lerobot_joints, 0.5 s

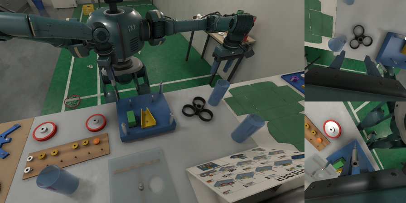R joints 128 33 -101 137 -60 75 30, 249 -87 258, 0 0 -100, -92 39 0, 19. L joints 105 73 -85 98 97 -109 22, 417 412 292, 0 0 -100, -7 -100 0, 60. Torso joints 357. Base. Camera 826 -76 693, -62 22 -76, 32 95 1
{"right_j1.pos": 127.8, "right_j2.pos": 32.6, "right_j3.pos": -101.4, "right_j4.pos": 136.8, "right_j5.pos": -60.4, "right_j6.pos": 74.7, "right_j7.pos": 29.8, "right_grip.pos": 17, "left_j1.pos": 105.1, "left_j2.pos": 73.3, "left_j3.pos": -84.9, "left_j4.pos": 98.3, "left_j5.pos": 97.5, "left_j6.pos": -108.6, "left_j7.pos": 22.3, "left_grip.pos": 54, "t1.pos": 356.9, "forward.pos": 0.0, "left.pos": 0.0, "turn_left.pos": 0.0}

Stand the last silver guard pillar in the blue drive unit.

{"right_j1.pos": 126.5, "right_j2.pos": 32.5, "right_j3.pos": -102.8, "right_j4.pos": 137.7, "right_j5.pos": -62.8, "right_j6.pos": 73.5, "right_j7.pos": 30.5, "right_grip.pos": 0, "left_j1.pos": 105.1, "left_j2.pos": 73.3, "left_j3.pos": -84.9, "left_j4.pos": 98.3, "left_j5.pos": 97.5, "left_j6.pos": -108.6, "left_j7.pos": 22.3, "left_grip.pos": 54, "t1.pos": 357.0, "forward.pos": 0.0, "left.pos": 0.0, "turn_left.pos": 0.0}
